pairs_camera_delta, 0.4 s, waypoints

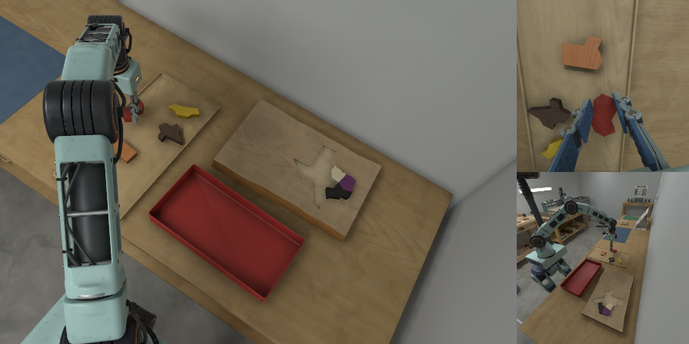R -350 -158 1118, -13 47 87, -96 -29 1, 37. Base. Camera 1015, 12 -47 -87

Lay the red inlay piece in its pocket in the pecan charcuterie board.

position x=+115 y=+13 z=-25 rotation rx=-3.8 ry=+13.1 rz=+23.6 grip=-9 | base forward=+0 left=+0 turn_left=+0.0
